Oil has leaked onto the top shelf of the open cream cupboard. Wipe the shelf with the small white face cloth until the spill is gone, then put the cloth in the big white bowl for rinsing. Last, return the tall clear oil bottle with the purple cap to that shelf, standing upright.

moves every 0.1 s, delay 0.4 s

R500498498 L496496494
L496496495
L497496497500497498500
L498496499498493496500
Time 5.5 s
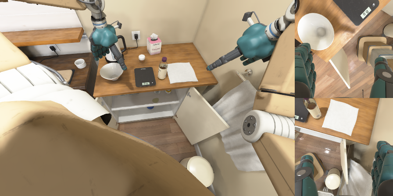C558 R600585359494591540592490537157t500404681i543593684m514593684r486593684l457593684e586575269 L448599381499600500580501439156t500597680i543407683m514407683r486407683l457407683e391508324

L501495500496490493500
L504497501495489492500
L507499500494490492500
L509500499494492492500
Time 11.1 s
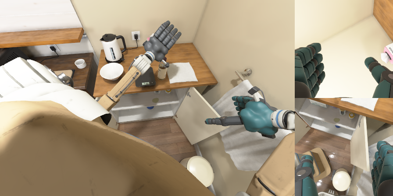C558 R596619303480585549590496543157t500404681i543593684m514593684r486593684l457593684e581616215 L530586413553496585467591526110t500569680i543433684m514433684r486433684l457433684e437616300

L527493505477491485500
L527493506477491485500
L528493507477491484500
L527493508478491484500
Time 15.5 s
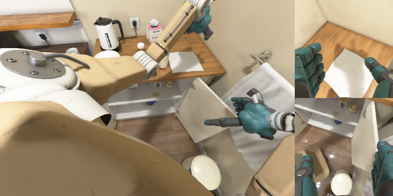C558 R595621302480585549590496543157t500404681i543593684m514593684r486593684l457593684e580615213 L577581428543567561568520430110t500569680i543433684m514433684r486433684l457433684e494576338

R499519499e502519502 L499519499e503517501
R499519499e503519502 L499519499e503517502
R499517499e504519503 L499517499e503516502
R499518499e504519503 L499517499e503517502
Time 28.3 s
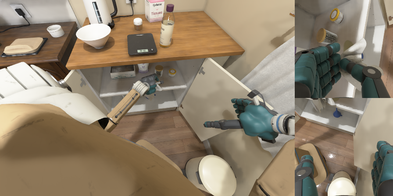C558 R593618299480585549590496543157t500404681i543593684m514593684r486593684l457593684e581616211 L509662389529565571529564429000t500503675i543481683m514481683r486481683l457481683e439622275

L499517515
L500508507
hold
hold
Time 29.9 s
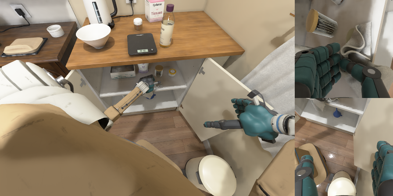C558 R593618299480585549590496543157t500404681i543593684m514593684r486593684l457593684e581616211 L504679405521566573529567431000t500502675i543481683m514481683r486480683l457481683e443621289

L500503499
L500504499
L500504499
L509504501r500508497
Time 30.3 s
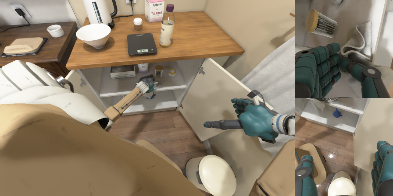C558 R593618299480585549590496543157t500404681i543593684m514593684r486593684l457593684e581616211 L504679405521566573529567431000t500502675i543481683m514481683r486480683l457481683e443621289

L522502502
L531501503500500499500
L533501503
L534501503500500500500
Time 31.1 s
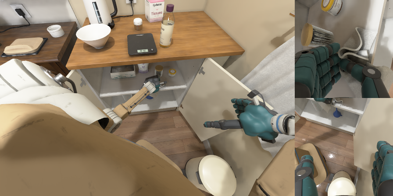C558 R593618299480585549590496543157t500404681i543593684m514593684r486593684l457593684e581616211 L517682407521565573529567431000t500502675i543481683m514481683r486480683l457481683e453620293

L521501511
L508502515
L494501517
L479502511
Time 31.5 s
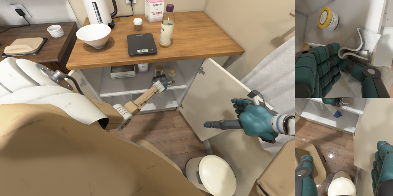C558 R593618299480585549590496543157t500404681i543593684m514593684r486593684l457593684e581616211 L532682409521565573529567431000t500502675i543481683m514481683r486480683l457481683e466618298

L468502502
L464502496
L463503495
L463503495
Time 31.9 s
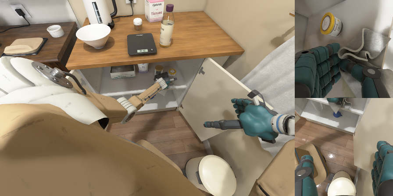C558 R593619299480585549590496543157t500404681i543593684m514593684r486593684l457593684e581616211 L534682416521566572529567431000t500502675i543481683m514481683r486480683l457481683e471614305

L463503495
L464503496
L465503497
L471504504
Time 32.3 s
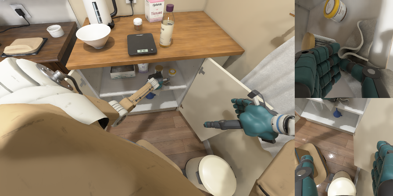C558 R593618299480585549590496543157t500404681i543593684m514593684r486593684l457593684e581616211 L520682415521565573529566431000t500502675i543481683m514481683r486480683l457481683e460617302

L480504514
L493503518
L506503517
L519503512
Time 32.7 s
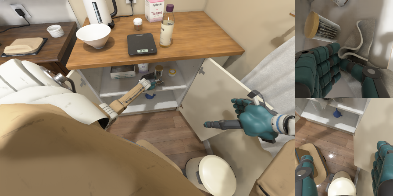C558 R593618299480585549590496543157t500404681i543593684m514593684r486593684l457593684e581616211 L506682414522565572529566431000t500502675i543481683m514481683r486480683l457481683e448618299

L528502505
L532502501
L533502499
L534501499
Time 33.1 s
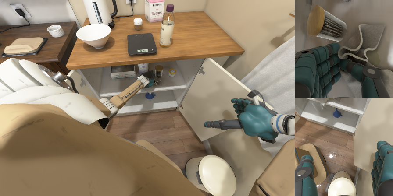C557 R593618299480585549590496543157t500404681i543593684m514593684r486593684l457593684e581616211 L506682422521566572529566431000t500502675i543481683m514481683r486480683l457481683e448616305

L534501499
L533501500
L533501500
L523501499
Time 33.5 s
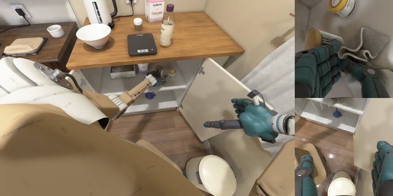C558 R593618299480585549590496543157t500404681i543593684m514593684r486593684l457593684e581616211 L520682423521566572529566431000t500502675i543480683m514481683r486480683l457481683e459614309

hold
L500501497
hold
hold
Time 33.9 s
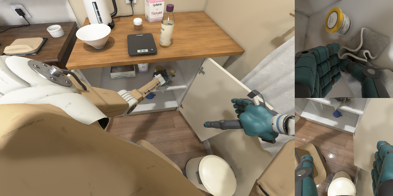C558 R593618299480585549590496543157t500404681i543593684m514593684r486593684l457593684e581616211 L534682424521566572529566431000t500502675i543480683m514481683r486480683l457481683e472610313

L490502496
L476502493
L465502492
L462503494
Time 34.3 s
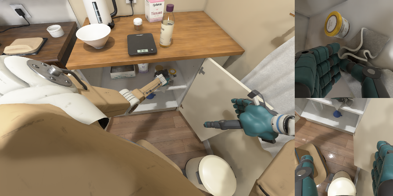C558 R593618299480585549590496543157t500404681i543593684m514593684r486593684l457593684e581616211 L535682424521566572529567431000t500502675i543480683m514481683r486480683l457481683e474609313

L463504496
L463504497
L463504497
L463504497
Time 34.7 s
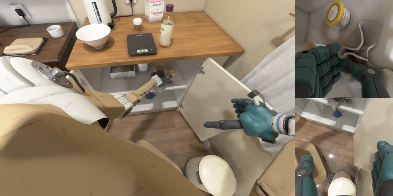C558 R593618299480585549590496543157t500404681i543593684m514593684r486593684l457593684e581616211 L525682422521566572529566431000t500502675i543480683m514481683r486480683l457481683e466613310

L466504493
L472504488
L485504482
L498504477
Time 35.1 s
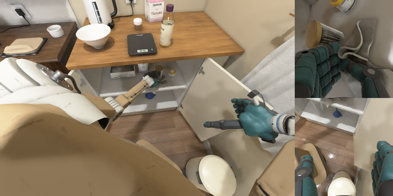C558 R593618299480585549590496543157t500404681i543593684m514593684r486593684l457593684e581616211 L511682421522565572530566431000t500502675i543480683m514481683r486480683l457481683e455616306

L511503482
L522503491
L530503498i500508497m500508497l500507497
L533503501t500491496
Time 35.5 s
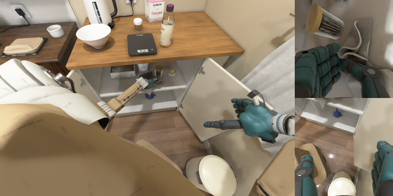C558 R593618299480585549590496543157t500404681i543593684m514593684r486593684l457593684e581616211 L504682415522565573529567431000t500502675i543480683m514481683r486480683l457481683e446617301

L533502502
L533502502
L533502502
L533501502
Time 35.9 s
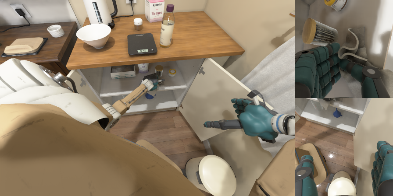C557 R593618299480585549590496543157t500404681i543593684m514593684r486593684l457593684e581616211 L514682413521566572529567431000t500502675i543480683m514481683r486480683l457480683e452619299

L528501496
L522501488
L507501484
L490502483
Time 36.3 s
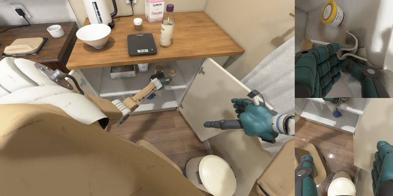C558 R593618299480585549590496543157t500404681i543593684m514593684r486593684l457593684e581616211 L528682415521566572529567431000t500502675i543480683m514480683r486480683l457480683e464616303

L476503486
L468503491
L464503495
L463504496
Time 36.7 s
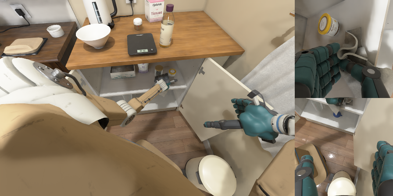C558 R593618299480585549590496543157t500404681i543593684m514593684r486593684l457593684e581616211 L535682411521566572529567431000t500502675i543480683m514480683r486480683l457480683e470616302

L463504495
L463504495
L463504495
L464504495
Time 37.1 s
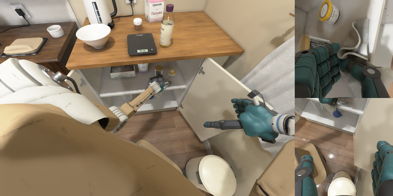C558 R593618299480585549590496543157t500404681i543593684m514593684r486593684l457593684e581616211 L523682407521565573529567431000t500502675i543480683m514480683r486480683l457480683e461619295

L473504496
L486504497
hold
hold
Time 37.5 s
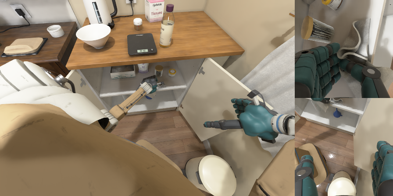C557 R593618299480585549590496543157t500404681i543593684m514593684r486593684l457593684e581616211 L508682406522565573529566431000t500502675i543480683m514480683r486480683l457480683e449621292

L498482495500500500500
L496466489
L492462479501499498500
L487467469501498497500
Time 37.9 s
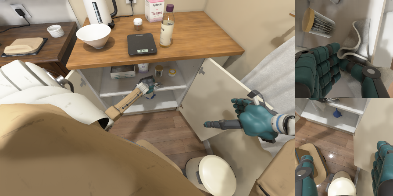C557 R593618299480585549590496543157t500404681i543593684m514593684r486593684l457593684e581616211 L504683405522565573529567431000t500502675i543480683m514480683r486480683l457480683e444621290

L484470461501497496500
L483471458500496496500
L482472457500496496500
L482472457500496496500
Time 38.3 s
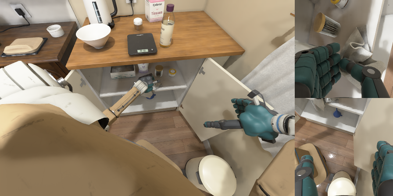C558 R593618299480585549590496543157t500404681i543593684m514593684r486593684l457593684e581616211 L502670398522565573531566431000t500502675i543480683m514480683r486480683l457480683e439621285

L482472457499496496500
L482472457499496496500
L482472457499496496500
L483473460498496496500
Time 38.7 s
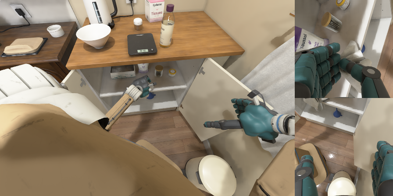C558 R593618299480585549590496543157t500404681i543593684m514593684r486593684l457593684e581616211 L495658379522564574538564433000t500502675i543480683m514480683r486480683l457480683e431621266

L490483476
L496494492
hold
hold
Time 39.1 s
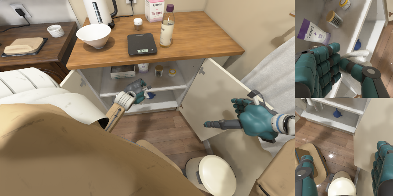C557 R593618300480585549590496543157t500404681i543593684m514593684r486593684l457593684e581616212 L487647361522564574546560435000t500502675i543480683m514480683r486480683l457480683e429617245

hold
hold
hold
L499499498
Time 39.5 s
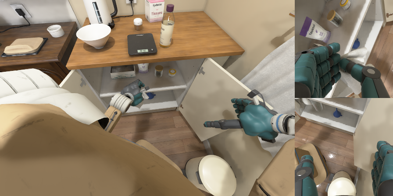C557 R593618300480585549590496543157t500404681i543593684m514593684r486593684l457593684e581616212 L485644357522564573548559435000t500502675i543480683m514480683r486480683l457480683e430615238

hold
hold
hold
hold
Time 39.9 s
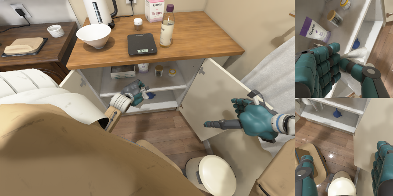C557 R593618300480585549590496543157t500404681i543593684m514593684r486593684l457593684e581616212 L485644357522564573548559435000t500502675i543480683m514480683r486480683l457480683e430615238

hold
hold
hold
hold
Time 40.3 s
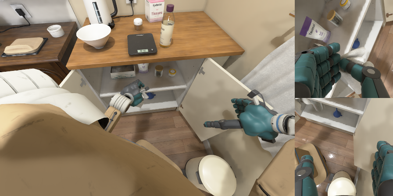C557 R593618300480585549590496543157t500404681i543593684m514593684r486593684l457593684e581616212 L485644357522564573548559435000t500502675i543480683m514480683r486480683l457480683e430615237

hold
hold
hold
hold
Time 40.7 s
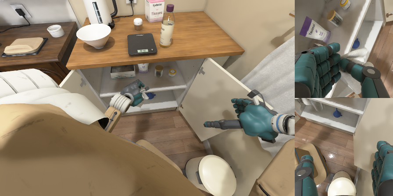C557 R593618300480585549590496543157t500404681i543593684m514593684r486593684l457593684e581616212 L485644357522564573548559435000t500502675i543480683m514480683r486480683l457480683e430615237

hold
hold
hold
hold
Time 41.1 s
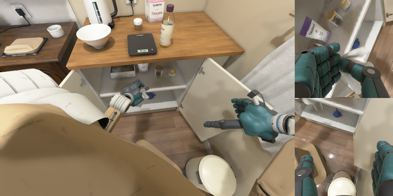C557 R593618300480585549590496543157t500404681i543593684m514593684r486593684l457593684e581616212 L485644357522564573548559435000t500502675i543480683m514480683r486480683l457480683e430615237

hold
hold
hold
hold
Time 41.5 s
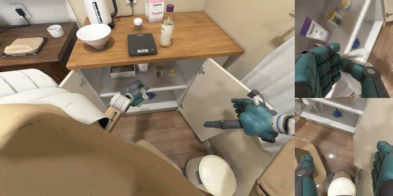C557 R593618300480585549590496543157t500404681i543593684m514593684r486593684l457593684e581616212 L485644357522564573548559435000t500502675i543480683m514480683r486480683l457480683e430615237

hold
hold
hold
hold
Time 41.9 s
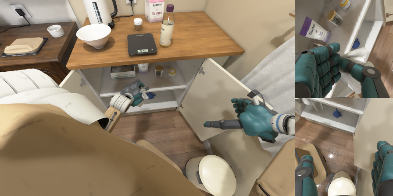C557 R593618300480585549590496543157t500404681i543593684m514593684r486593684l457593684e581616212 L485644357522564573548559435000t500502675i543480683m514480683r486480683l457480683e430615237

hold
hold
hold
hold
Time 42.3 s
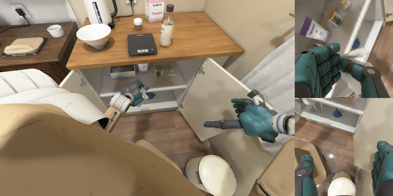C557 R593618300480585549590496543157t500404681i543593684m514593684r486593684l457593684e581616212 L485644357522564573548559435000t500502675i543480683m514480683r486480683l457480683e430615237

hold
hold
hold
hold
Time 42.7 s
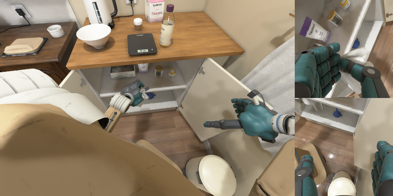C557 R593618300480585549590496543157t500404681i543593684m514593684r486593684l457593684e581616212 L485644357522564573548559435000t500502675i543480683m514480683r486480683l457480683e430615237

hold
hold
hold
hold
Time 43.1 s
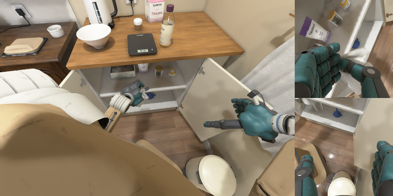C557 R593618300480585549590496543157t500404681i543593684m514593684r486593684l457593684e581616212 L485644357522564573548559435000t500502675i543480683m514480683r486480683l457480683e430615237

hold
hold
hold
hold
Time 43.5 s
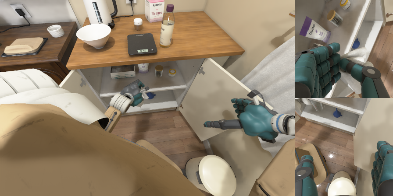C557 R593618300480585549590496543157t500404681i543593684m514593684r486593684l457593684e581616212 L485644357522564573548559435000t500502675i543480683m514480683r486480683l457480683e430615237

hold
hold
hold
hold
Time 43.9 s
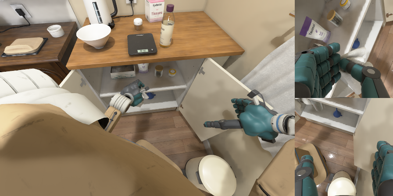C557 R593618300480585549590496543157t500404681i543593684m514593684r486593684l457593684e581616212 L485644357522564573548559435000t500502675i543480683m514480683r486480683l457480683e430615237

hold
hold
hold
hold
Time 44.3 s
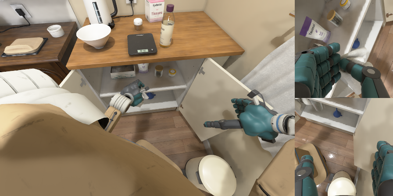C557 R593618300480585549590496543157t500404681i543593684m514593684r486593684l457593684e581616212 L485644357522564573548559435000t500502675i543480683m514480683r486480683l457480683e430615237

hold
R500497499 L500497499
R500494499e500496501 L500494499e502497501
R499491499e499492501 L500491500e501493501
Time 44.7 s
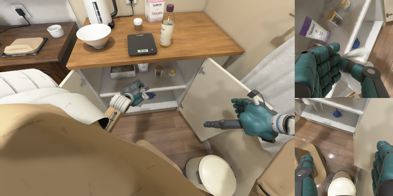C557 R593618300480585549590496543157t500404681i543593684m514593684r486593684l457593684e581616212 L485644357522564573548559435000t500502675i543480683m514480683r486480683l457480683e430615237

R499487500e499488501 L500487500e501490501
R499484500e499484501 L499484499e501487501
R500480499e499481501 L500480499e501483501
R500477499e500478501 L500477499e501481502
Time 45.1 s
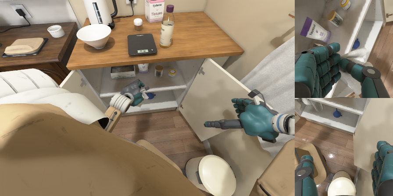C557 R593618300480585549590496543157t500404681i543593684m514593684r486593684l457593684e582617212 L485644357522564574548559435000t500502675i543480683m514480683r486480683l457480683e430616237

R500474499e501477502 L500474500e501481502
R499473499e502477503 L500473500e501481503
R499474499e502478502 L499475499e501481502
R500477499e500479501 L499477499e501481501
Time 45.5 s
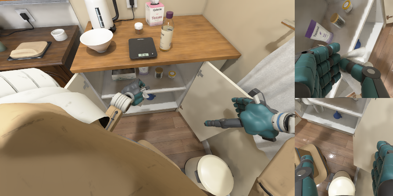C557 R594618301480585549590496543157t500404681i543593684m514593684r486593684l457593684e582617213 L486644358522564574548559435000t500502675i543480683m514480683r486480683l457480683e431617238

R500479499e499479501 L499478499e501480501
R499479499e499479501 L500479499e501481501
R499478499e500479501 L500479499e501481501
R500479499e499479501 L500479500e501481501
